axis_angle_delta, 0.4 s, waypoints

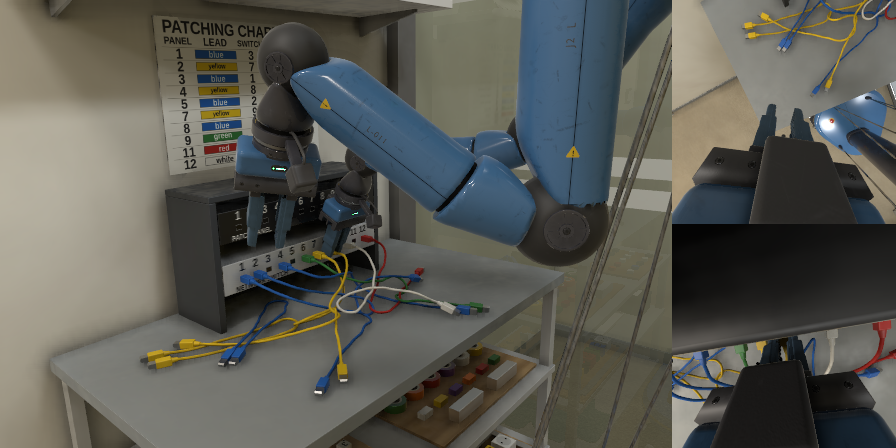R 650 -47 105, 44 0 -90, 0 -100 -1, 14. L 385 341 264, 38 -7 -92, -57 -81 -17, 24. Base. Camera -140 761 437, 67 -70 -24, -73 -69 -4

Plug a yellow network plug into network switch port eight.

right position: 0.0 0.0 0.0; rotation: -0.81 -0.58 0.04 0.4; gripper: 2.4
left position: 0.0 0.0 0.0
base: 0.0 0.0 0.0
